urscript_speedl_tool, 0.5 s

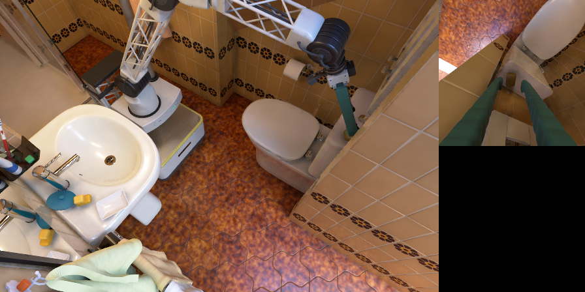R 485 827 566, 50 87 -3, 6 0 100, 74. Camera 952, -3 88 48, 100 3 0

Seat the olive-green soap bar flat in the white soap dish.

speedl(in_tool([-0.018, -0.008, 0.031, -0.02, 0.02, -0.02]), a=5)
rq_move(155)
